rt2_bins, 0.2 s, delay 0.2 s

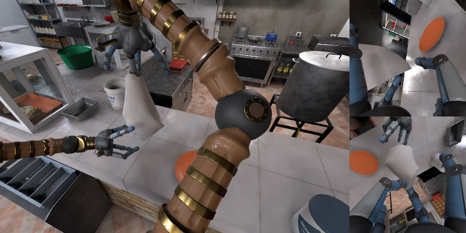R 671 -473 523, 33 -5 -94, 85 -41 33, 0, tips 0 -16 178, 116 0 177, 1 3 178, -116 0 177. L 638 -396 177, -18 -97 -17, -90 23 -37, 60, tips 0 40 179, 146 0 157, 0 -40 179, -146 0 158. Camera 88 -375 771, 70 -30 -65, -40 -92 -1

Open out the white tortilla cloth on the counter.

0 128 128 128 128 128 128 255 128 128 128 128 128 128 128 128 128 128 128 128 126 117 127 128 128 128 177 128 128 128 128 128 128 128 128 128 128 128 128
